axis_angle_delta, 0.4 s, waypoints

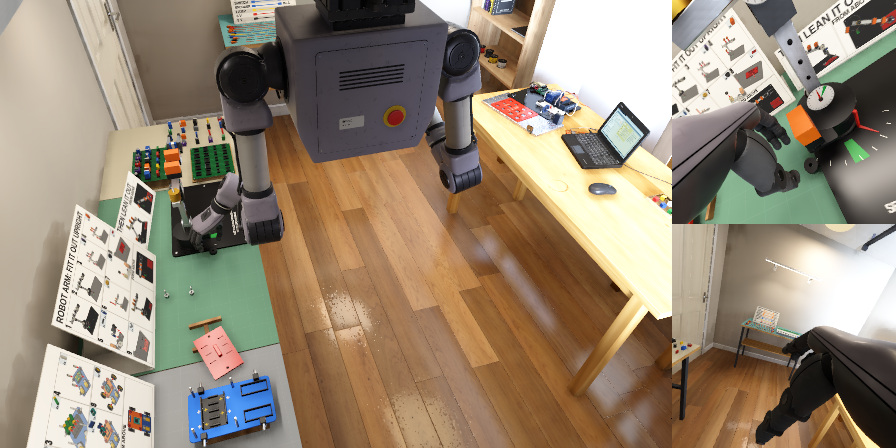R 473 -277 1247, 43 27 -86, 90 -22 38, 96, tips 15 -12 123, 26 105 124, 5 106 125, -16 106 122, -40 102 103. L 277 384 897, 0 -1 -100, 7 -100 1, 39, tips 15 -21 124, 23 -74 125, 5 -76 125, -13 -76 122, -34 -77 109. Base. Camera -831 280 1947, 70 -20 -69, -27 -96 0

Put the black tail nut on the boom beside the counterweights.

right position: 0.0 0.0 0.0; rotation: 0.58 0.57 0.58 0.1
left position: 1.0 -0.2 -4.7; rotation: 0.03 0.01 1.00 5.5; gripper: 4.4; thumb: 0.0 0.3 0.0; index: 0.0 -0.1 0.0; middle: 0.0 0.0 0.0; ring: 0.0 0.0 0.0; little: 0.0 0.0 0.0
base: 0.0 0.0 0.0
